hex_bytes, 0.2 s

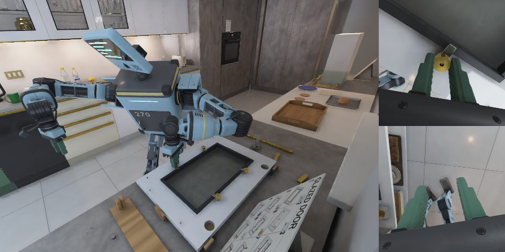R -627 447 648, 0 100 0, -89 0 45, 40. L -96 542 638, 0 100 0, -45 0 -90, 21. Base. Camera 610, -2 47 88, 100 5 0

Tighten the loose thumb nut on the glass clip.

800800800800800800A22800800800801801D16D3E800800800
